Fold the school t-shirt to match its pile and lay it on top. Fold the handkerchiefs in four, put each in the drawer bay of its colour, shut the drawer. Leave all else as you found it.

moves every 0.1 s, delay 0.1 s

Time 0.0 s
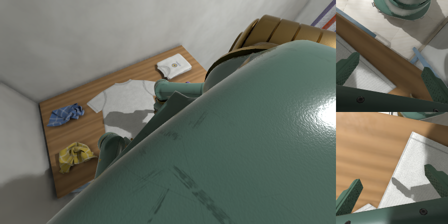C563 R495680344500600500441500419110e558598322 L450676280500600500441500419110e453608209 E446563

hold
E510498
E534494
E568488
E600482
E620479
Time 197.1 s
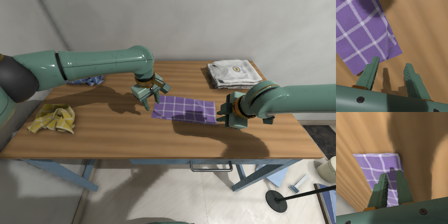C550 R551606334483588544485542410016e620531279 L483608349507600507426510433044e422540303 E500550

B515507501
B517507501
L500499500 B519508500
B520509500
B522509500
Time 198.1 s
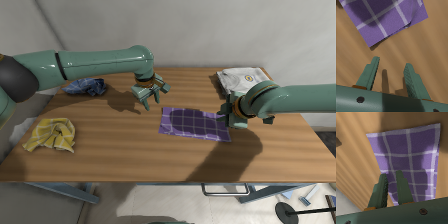C550 R551606334484588544485542410016e621531278 L483608349507600507426510433044e422540303 E500550

B523510500
B523510500
B522510501
B521509500
B520508500
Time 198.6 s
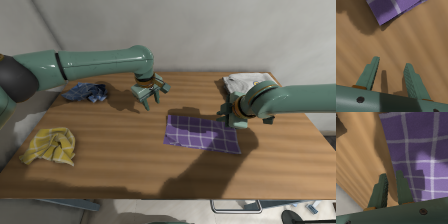C550 R551606334484588544485542410016e621531278 L483608349507600507426510433044e422540303 E500550

B518508500
B516507500
B515506500
B512505500
B509504500
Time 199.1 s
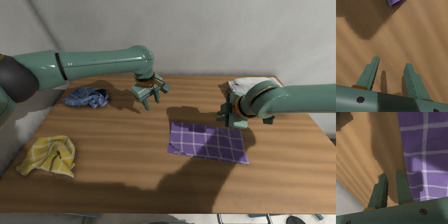C550 R551606334484588544485542410016e621531279 L484608349507600507426510433044e422540303 E500550

B507503500
B505502500
hold
hold
hold
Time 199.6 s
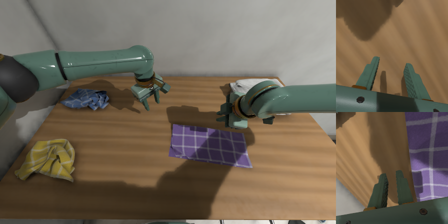C550 R551606334484588544485542410016e620531279 L483608349507600507426510433044e422540304 E500550

L489495502499496501516
L477490505498492501500
L465485506498488502500
L458484505497485502500
L454485507497484503500
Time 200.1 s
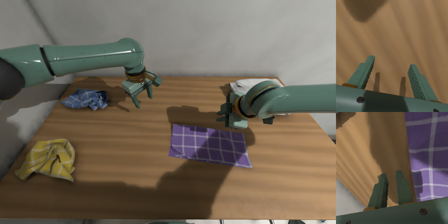C550 R551606334484588544485542410016e620531280 L473603351505600505436507424060e417537303 E500550

L452488509496483503500
L452491509497483502500
L451494509498483502500
L450496509499483501500
L451498509499483501500
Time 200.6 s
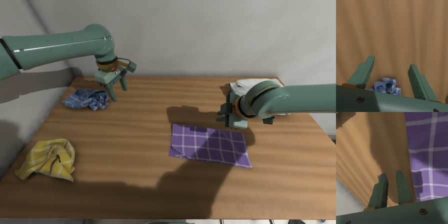C550 R551606334484588544485542410016e620531280 L447598356500600501462501407060e406533298 E500550

L451499508500484500500
L453499508500485500500
L460499506500487500500
L469499504500490501500
L483499502500495501500
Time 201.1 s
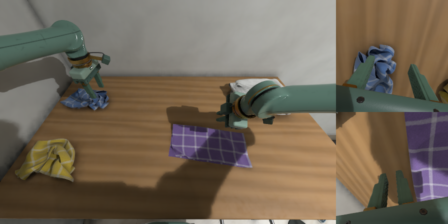C550 R551606334484588544485542410016e620531280 L424598360501600500489500401060e398533293 E500550

hold
hold
hold
hold
hold
